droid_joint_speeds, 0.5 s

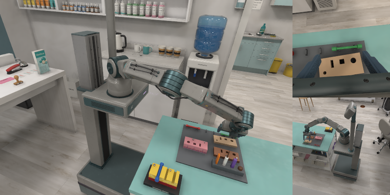R joints 29 81 51 59 -19 59 88, 717 48 67, -2 57 -82, 100 3 -1, 93. Torso joints 581. Base. Camera 515 -763 666, -30 81 -50, 93 37 5

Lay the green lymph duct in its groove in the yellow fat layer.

[-0.15, 0.09, -0.01, -0.23, 0.01, 0.09, -0.03, 0.15, 0.000, 0.000, 0.000, 0.002]
